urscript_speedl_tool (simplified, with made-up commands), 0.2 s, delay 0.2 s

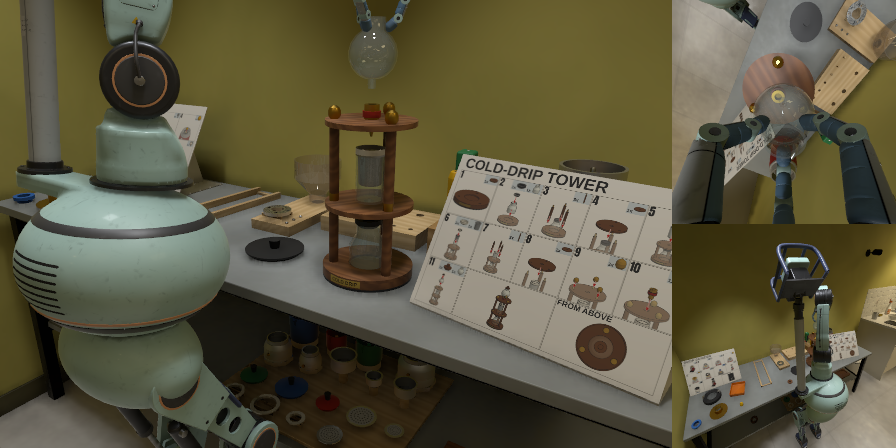R 71 -25 1026, 0 100 0, 54 0 84, 38, tips 0 -26 146, 24 14 146, -23 13 146. Base. Camera 473, 0 34 94, 100 0 0

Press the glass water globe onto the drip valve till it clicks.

speedl(in_tool([-0.007, -0.015, 0.021, 0.00, 0.00, 0.00]), a=5)
rq_move(214)
set_thumb([0.000, 0.000, 0.000])
set_index([0.000, 0.000, 0.000])
set_middle([0.000, 0.000, 0.000])
set_base([0.000, 0.000, 0.00])
